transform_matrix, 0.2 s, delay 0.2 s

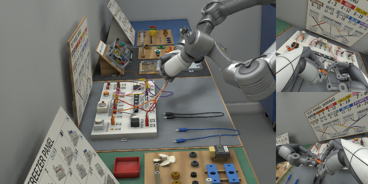R 596 -2 143, -4 85 -53, 100 5 0, 0, tips 18 40 123, 19 60 124, 7 49 68, -11 47 60. L 594 18 158, 4 -78 -63, -85 -36 38, 0, tips 17 -40 134, 18 -61 136, 7 -48 70, -11 -45 62. Base. Camera 664 1783 734, 3 -94 -34, -100 -2 -5
right matrix: -0.026 0.999 -0.039 0.596 0.530 0.047 0.847 -0.002 0.848 0.001 -0.530 0.143; gripper: 0.000; thumb: 0.018 0.040 0.123; index: 0.019 0.060 0.124; middle: 0.007 0.049 0.068; ring: -0.011 0.047 0.060
left matrix: 0.520 -0.853 0.043 0.594 -0.520 -0.356 -0.777 0.018 0.678 0.381 -0.629 0.158; gripper: 0.000; thumb: 0.017 -0.040 0.134; index: 0.018 -0.061 0.136; middle: 0.007 -0.048 0.070; ring: -0.011 -0.045 0.062
base: 0.000 0.000 0.000

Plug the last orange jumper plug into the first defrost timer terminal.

right matrix: -0.026 0.999 -0.040 0.596 0.530 0.047 0.847 -0.002 0.848 0.001 -0.531 0.143; thumb: 0.018 0.039 0.123; index: 0.019 0.061 0.124
left matrix: 0.520 -0.853 0.042 0.594 -0.519 -0.354 -0.778 0.018 0.679 0.383 -0.627 0.158; thumb: 0.021 -0.075 0.116; index: 0.025 -0.025 0.115; middle: 0.007 -0.049 0.067; ring: -0.011 -0.046 0.060
